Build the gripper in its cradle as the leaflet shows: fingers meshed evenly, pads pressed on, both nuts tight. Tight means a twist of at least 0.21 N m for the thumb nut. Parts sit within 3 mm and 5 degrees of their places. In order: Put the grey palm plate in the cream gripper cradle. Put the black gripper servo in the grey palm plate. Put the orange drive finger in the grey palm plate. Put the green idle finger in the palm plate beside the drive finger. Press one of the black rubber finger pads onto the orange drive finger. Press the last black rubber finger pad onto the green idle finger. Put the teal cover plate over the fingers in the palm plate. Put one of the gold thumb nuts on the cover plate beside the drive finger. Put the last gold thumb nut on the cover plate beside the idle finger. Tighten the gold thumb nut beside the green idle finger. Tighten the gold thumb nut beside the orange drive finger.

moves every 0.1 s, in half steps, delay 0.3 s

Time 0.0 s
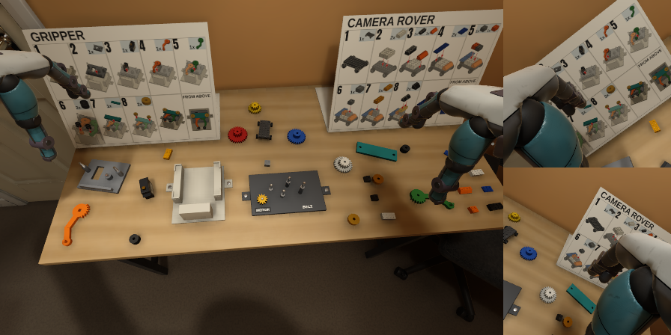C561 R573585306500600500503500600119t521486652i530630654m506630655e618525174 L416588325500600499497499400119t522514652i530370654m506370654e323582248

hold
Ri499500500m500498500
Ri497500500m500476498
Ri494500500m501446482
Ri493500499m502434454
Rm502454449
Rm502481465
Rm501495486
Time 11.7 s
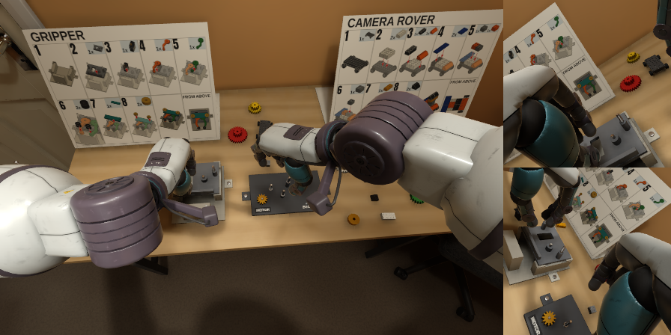C561 R515612310500600500432500573045t520513651i521603652m508554593e607526211 L467620311499599516507516402014t521459653i529425654m506425654e356595271

Lt499532503i496465503m501521471
Lt500545500i494459499m502519453
Lt501537498i493464495m502508453
Lt501524495m501501473
Li498491497m500501489
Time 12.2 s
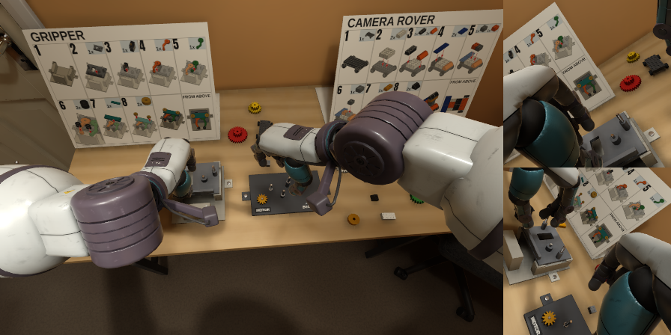C561 R515612310500600500432500573045t520513651i521603652m508554593e607526211 L467620311499599516507516402031t521473656i528407658m507436644e356595271

Lm500500494
hold
Lt500501500
L492500500500498500500t500490502i500510502
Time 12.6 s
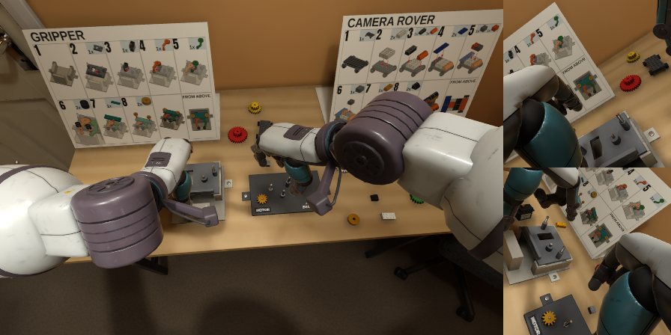C561 R515612310500600500432500573045t520513651i521603652m508554593e607526211 L467620311499599516507516402082t522512652i521371653m508446597e356595271

L480500502497494499500t500486502i500514502
L458502505494488500500t500485501i500515501e467480487
L430504509489480499500t500488500i500511500e449462478
L409504510487476498500t500490500i500510500e435454468
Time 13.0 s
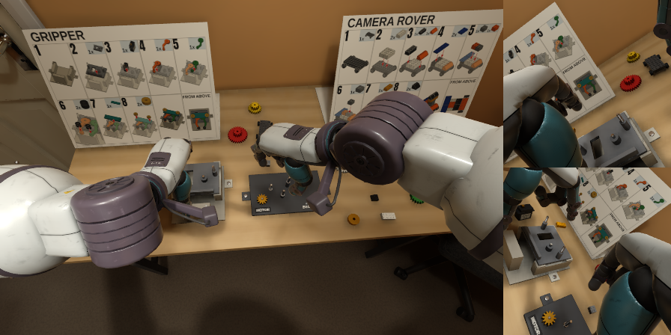C561 R515612310500600500432500573045t520513651i521603652m508554593e607526211 L466620311499599516508516402082t521512652i521373653m508445593e356595271

L399506511487472498500t500494500i500506500e429460461
L407510510489474497500t500495500i500506499e440478462
L429516508489480499500t500496499e458500471
L456524505494488500500t500498500i500504500e471510480
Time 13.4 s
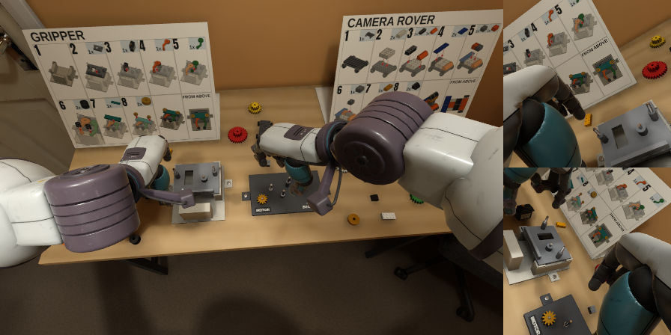C561 R515612310500600500432500573045t520513651i521603652m508554593e607526211 L455620312499599511518511402057t522495653i521390654m508445593e346589266

L480532504496494501500t500492500i501509499m500501497
L494526502498498501500t498499499i500499499m500501500
L500514500m500500501
hold
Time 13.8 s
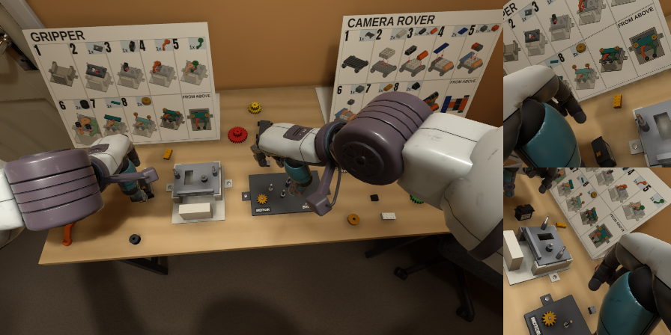C561 R515612310500600500432500573045t520513651i521603652m508554593e607526211 L438623313500600503535502406047t522488653i522397654m508445593e335588259

hold
Lt501501500
L501506502t502498497i500504494
L498516507t502496493i501505492
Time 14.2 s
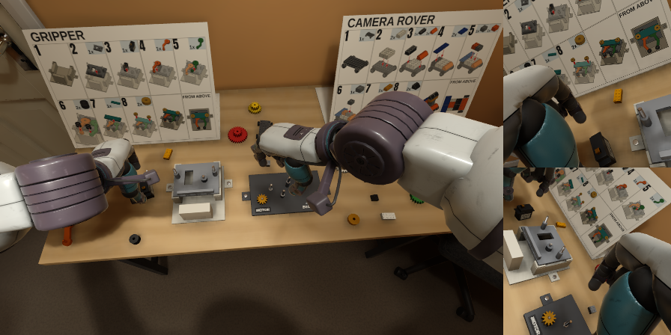C561 R515612310500600500432500573045t520513651i521603652m508554593e607526211 L436628313500600501536501407045t520487652i522397653m508445593e335590259

L495530512t501496493i501504492
L493540513500502500500t501497494i502504492
L495542510t502495491i502504492
L497540509t501495491i501504493e494514494
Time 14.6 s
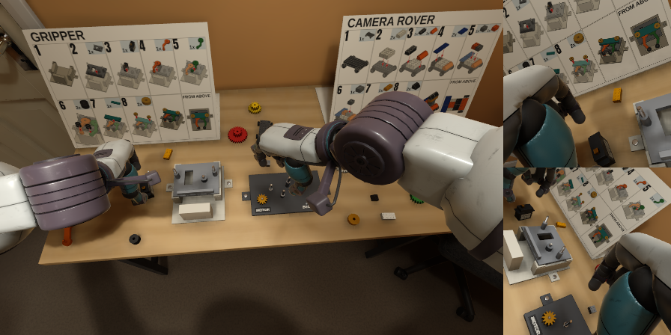C561 R515612310500600500432500573045t520513651i521603652m508554593e607526211 L436630314499600501536502407039t522483647i522402646m508445593e335590259

L497534505t501496491i501504496e499510496
L499524503t500497495i500504498e497508497
L500514500t500497498i500504500
Lt500497500i501505500
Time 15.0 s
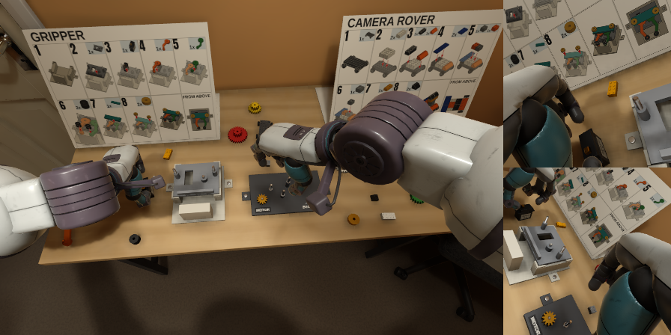C561 R515612310500600500432500573045t520513651i521603652m508554593e607526211 L435639316499600501535501406030t524477637i524408636m508445593e334594257

Lt500497500i500505500
Li501505500
Lt501496500i501505500
Lt501496500i501505500
